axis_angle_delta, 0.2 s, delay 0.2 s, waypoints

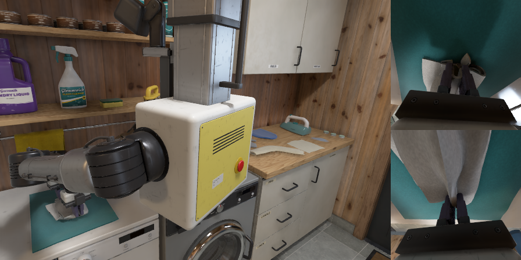R 492 134 38, 1 2 -100, -10 -99 -2, 8. L 658 118 38, 0 1 -100, -10 -99 -1, 18. Base. Camera -336 482 653, 56 -76 -31, -80 -60 4

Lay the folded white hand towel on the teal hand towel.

right position: -0.3 -0.3 -0.5; rotation: -0.79 0.60 -0.14 0.9; gripper: 1.6
left position: -0.2 -0.3 -0.4; rotation: -0.97 -0.24 0.03 0.3; gripper: 2.7
base: 0.0 -0.1 0.0
